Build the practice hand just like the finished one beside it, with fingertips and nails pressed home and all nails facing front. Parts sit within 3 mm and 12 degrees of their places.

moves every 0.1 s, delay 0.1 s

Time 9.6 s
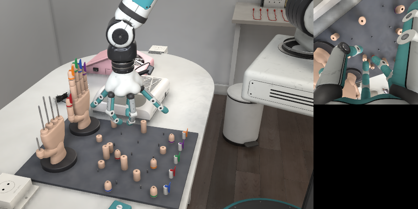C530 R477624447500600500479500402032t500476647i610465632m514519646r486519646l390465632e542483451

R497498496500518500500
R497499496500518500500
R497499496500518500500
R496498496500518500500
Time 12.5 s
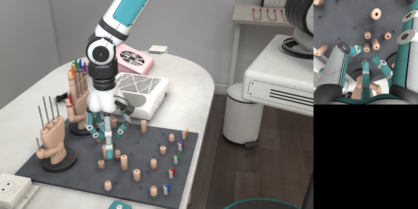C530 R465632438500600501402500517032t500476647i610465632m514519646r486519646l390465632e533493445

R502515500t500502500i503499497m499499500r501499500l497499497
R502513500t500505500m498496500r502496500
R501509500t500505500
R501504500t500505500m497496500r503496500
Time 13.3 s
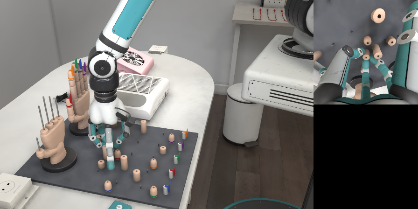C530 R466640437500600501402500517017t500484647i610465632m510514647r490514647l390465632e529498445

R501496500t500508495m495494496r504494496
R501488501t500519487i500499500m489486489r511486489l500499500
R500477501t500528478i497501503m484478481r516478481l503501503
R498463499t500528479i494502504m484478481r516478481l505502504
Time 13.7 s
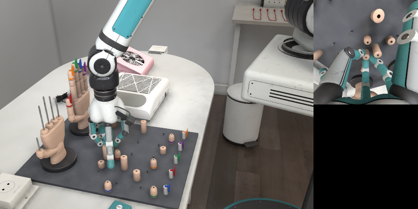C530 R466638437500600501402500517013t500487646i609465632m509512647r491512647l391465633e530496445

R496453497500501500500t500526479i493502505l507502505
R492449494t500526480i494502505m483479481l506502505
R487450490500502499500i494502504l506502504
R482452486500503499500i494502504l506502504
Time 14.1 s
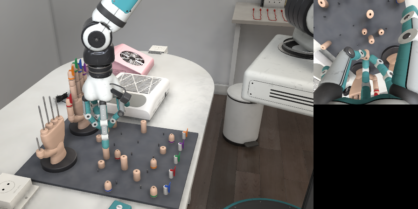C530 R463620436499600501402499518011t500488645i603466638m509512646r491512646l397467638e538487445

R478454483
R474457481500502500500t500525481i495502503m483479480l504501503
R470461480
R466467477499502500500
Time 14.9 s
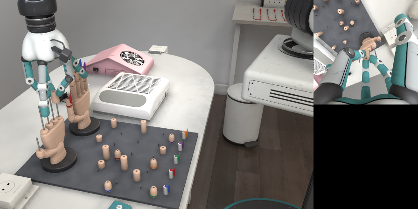C530 R436588418501600500403501525011t500488645i592470644m509512646r491512646l402468642e532496439

R478522485
R489529492
R497528497
R500520500
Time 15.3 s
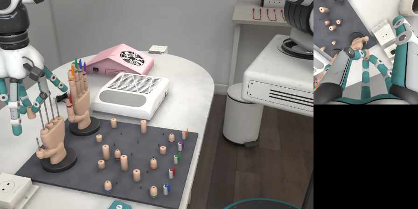C530 R426596411501600501404501527011t500488645i589471645m509512646r491512646l401468641e523511434

R501512501
R502505501
R502501500
hold
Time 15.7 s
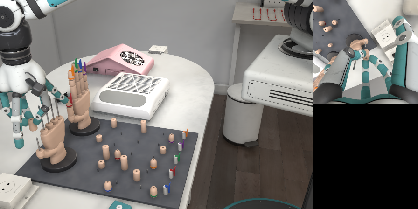C530 R425603411500600500404500526011t500488645i589471645m509512646r491512646l401468641e521514434

hold
R502502501t500524482m481479480r517479480
R503505501
R503507501500501500500
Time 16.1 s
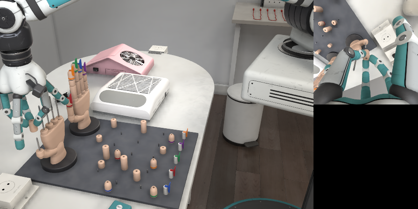C530 R425604411500600500404500526011t500488645i589471645m509512646r491512646l401468641e521514434

R503507501
R503508501
R502507500
R502507500
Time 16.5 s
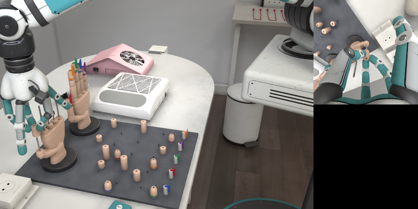C530 R426608411500600500404500527011t500488645i589471645m509512646r491512646l401468641e521514434

R502506500
hold
hold
hold
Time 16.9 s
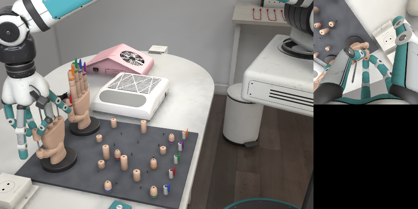C530 R426610411500600500404500527011t500488645i589471645m509512646r491512646l401468641e521515434

hold
hold
Rt500524483m480480480r518479481
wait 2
R502505501
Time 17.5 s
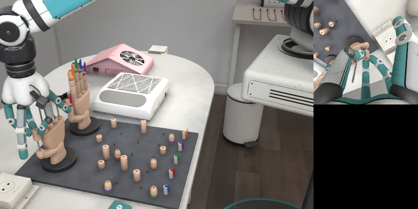C530 R426610411500600500404500527011t500488645i589471645m509512646r491512646l401468641e521515434

R502512500
R502515500
R501514500t500518488m485484486r514484486
R501511501t500507496m494494496r505494496
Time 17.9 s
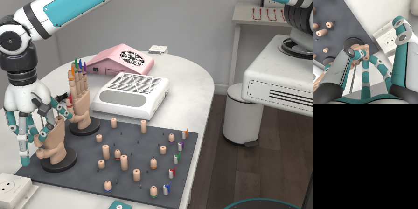C530 R426615411500600500404500527011t500488645i589471645m509512646r491512646l401468641e520517434

R502507501t500499500m500501500r500501500l499500500
R502502501
Rm500501500r500501500
Rt500500499m500500499
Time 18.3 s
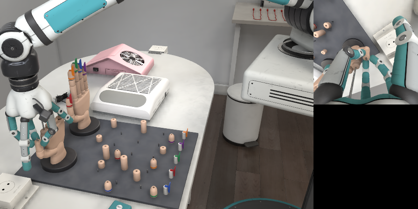C530 R426618411500600500404500527016t500486646i589471645m510514647r490514646l401468641e519519434

Rt500497499i502499499m501502499r499502499
Rt500491500i509497495m504505499r496505499l495498497
R501499500t500489501i513496492m505507500r495507500l491497493
Rt500493502i517494489m503505501r496505501l490497492
Rt500497501i514495491m501502501r498502501l491497493
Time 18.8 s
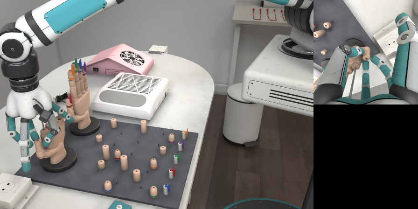C530 R426618411500600500404500527028t500478645i596469641m513518646r487518646l397467638e519519434

Ri508497494l494498495
Ri506498495
Rl499500498
hold
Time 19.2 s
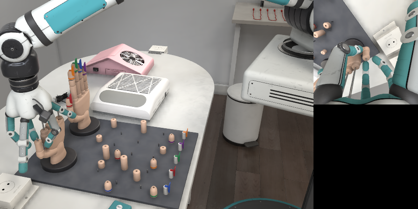C530 R426618411500600500404500527033t500476647i609464632m514520647r485520647l389464631e519519434

Rl498499498
R502497500l498499498
R502490501
R502481501l498500498
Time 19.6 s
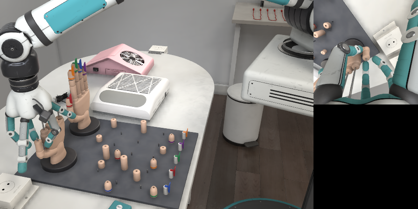C530 R426618411500600500404500527033t500476646i612463630m514520647r485520647l389464631e519519434

R502467500
R502456500l499500499
R501450500
R502451500
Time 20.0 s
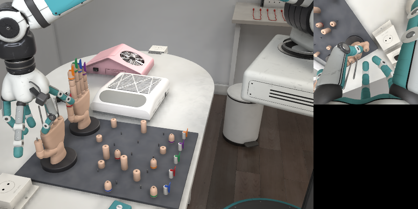C530 R426605411500600500404500527033t500476646i612463629m514520647r485520647l387464629e522513434

R509460501500498500500
R518473503500496500500
R530491505500494500500
R540507507500493500500
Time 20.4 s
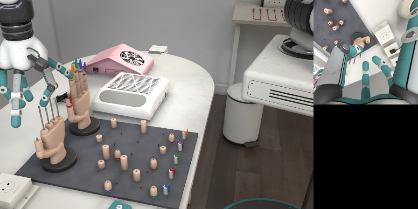C530 R430589412499600500403499524033t500476646i612463629m514520647r485520647l387464629e527503435

R545519507500492499500
R545525506500491499500
R542530507500491500500
R540533507500491500500
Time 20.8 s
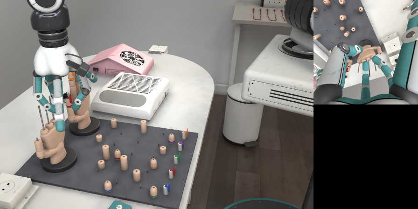C530 R448596414500600500401500512033t500476646i612463629m514520647r485520647l387464629e537490437

R539535506500491500500
R538536505500491500500
R536537506500491500500
R534536506500491500500
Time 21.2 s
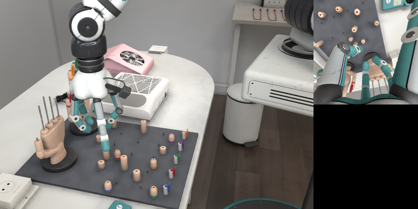C530 R464612416499600500400499499033t500476646i612463629m514520647r485520647l387464629e542485437

R528531505500493499500
R521526503500496499500
R513520502500498500500
R506514502
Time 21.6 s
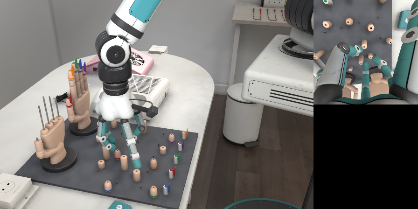C530 R476626418500600500401500488033t500475646i612463629m514520647r485520647l387464629e541486436

R502506501
hold
hold
R501499501
hold
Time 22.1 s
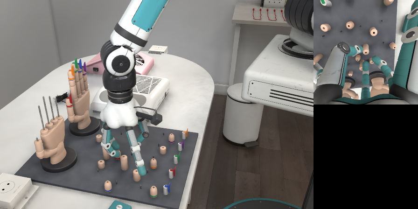C530 R478630418500600500401500487033t500475646i612463629m514520647r485520647l387464629e539488436

hold
R500500500
hold
R501499501
hold
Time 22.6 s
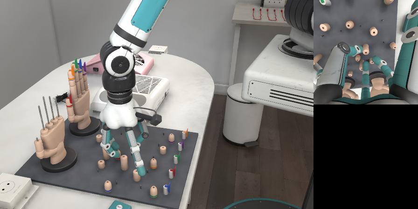C530 R477631419500600500401500488033t500475646i612463629m514520647r485520647l387464629e539488436

hold
R501504500
R500510501
R500515501
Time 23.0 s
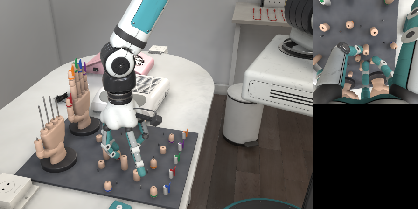C530 R477632419500600500401500488033t500475646i612463629m514520647r485520647l387464629e539489436

R500516500t500502500m499499500r501499500
R501513500t500505500m497496500r503496500
R502508500
R502503501t500505500m497496500r503496500
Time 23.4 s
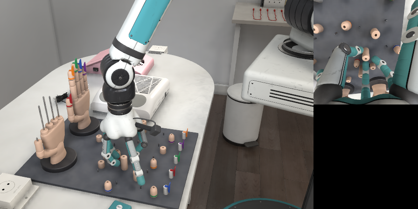C530 R477639419500600500401500488028t500479647i612463629m513518647r487518647l387464629e535493435

Rt500505500m497496500r503496500
Rt500505500m497496500r503496500
R501499500t500505500m497495500r503496500
Rt500505500m497495500r503496500
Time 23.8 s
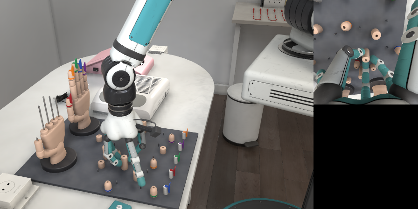C530 R477639419500600500401500488017t500484647i612463629m510514647r490514647l387464629e534493435

Rt500501499m499499499r501499499
Rt500512493i498501502m493491493r507491493l503501502
R502499500t500522484i495502504m487482485r513483486l506502505
Rt500529477i494502505m483477480r516478481l506502505
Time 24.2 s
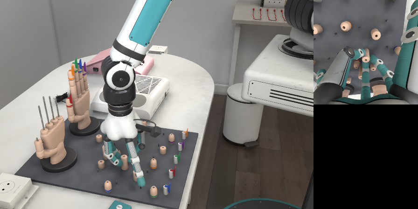C530 R477639419500600500401500488013t500486646i612464630m509512647r491512646l389464631e534493435

Rt500528478i494502505l506502505
R501499500t500527480i494502505l506502505
Rt500526480i494502505l506502504
R501495500i494502504l506502504
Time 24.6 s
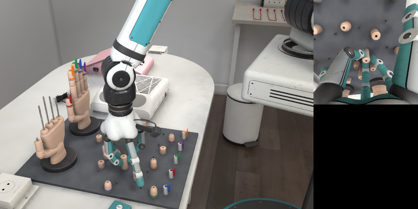C530 R477639419500600500401500488011t500488645i604466637m509512646r491511646l396467636e534493435

R501488500i494502504r516479482l507502504
R500479500i494502504m483478481l507502504
R499472500500501500500i494502504l506502504
R494465500500503500500l505501503
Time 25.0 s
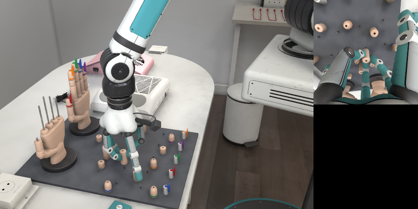C530 R477633418500600500401500488011t500488645i597468641m509512646r491511646l404469641e537491435

R486460501500506500500l505501503
R479458501500508500500i499500500r517479482l505501502
R474459500500509500500
R471460499500509500500
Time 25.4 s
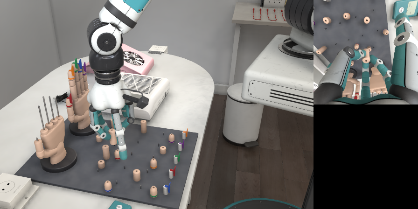C530 R470616419500600500400500497011t500488645i593470644m509512646r491512646l410471644e542485438

R469461500500508500500t500526481i498501501
R467463501500508500500
R465466502500508500500
R464468501500508500500i498501501r517479481
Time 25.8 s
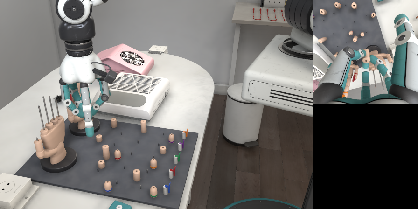C530 R455599419500600500401500510011t500488645i592470644m509512646r491512646l411471645e542485439

R462469500500509500500
R463471500500508501500
R465476500500507501500
R470482500500506500500
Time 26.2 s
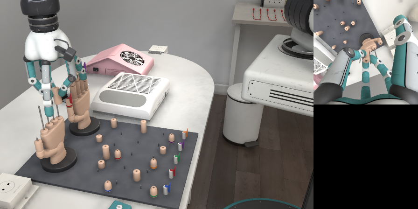C530 R438587419500600500403500522011t500488645i590471645m509512646r491512646l411471645e535492439

R475490501i499500500m482479480
R484498501500501501500
R494505500
R499506500
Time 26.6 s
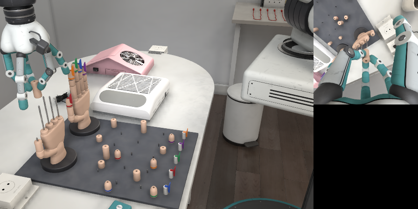C530 R428584419500600500404500527011t500488645i589471645m509512646r491511646l411471645e527502439

hold
hold
hold
R502503499
R502507499
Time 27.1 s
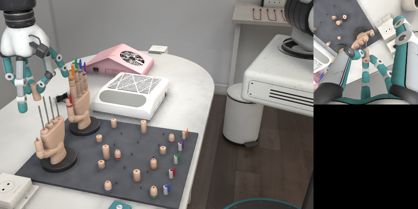C530 R428586419500600500404500527011t500488645i589471645m508512646r491511646l411471645e526503439

R502508500
R502507501
R502507501t500525481m482479480r518480481
R502506500
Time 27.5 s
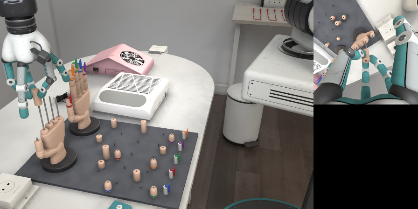C530 R428589419500600500404500527011t500488645i589471645m508512646r491511646l411471645e526504439

hold
hold
hold
R501499500
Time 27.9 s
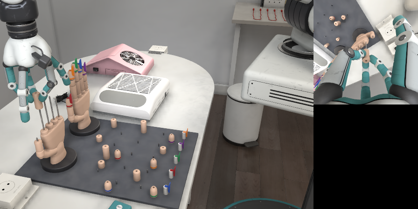C530 R428591419500600500404500527011t500488645i589471645m508512646r491511646l411471645e526504438

R501500500
R502506500500500501500
R502513500
R502518500499500501500
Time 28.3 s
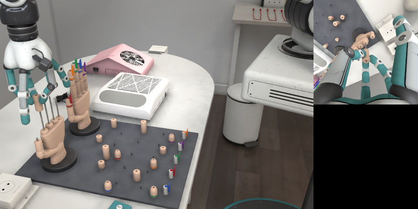C530 R428593419499600500404499527011t500488645i589471645m508512646r491511646l411471645e526504438

R501522500
R501522500500500501500
R501519500t500519487m485484486r515484486
R501514500t500507496m495494496r505494496
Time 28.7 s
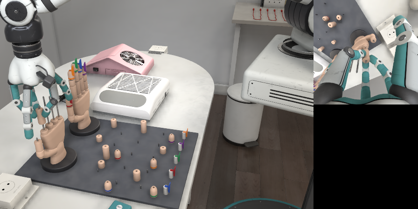C530 R428603419498600500404498527011t500488645i589471645m508512646r491511646l411471645e524507438

R501510501t500499500m501500500r500501500
R501505501m500501500
Rm500501500r500501500
Rt500500499
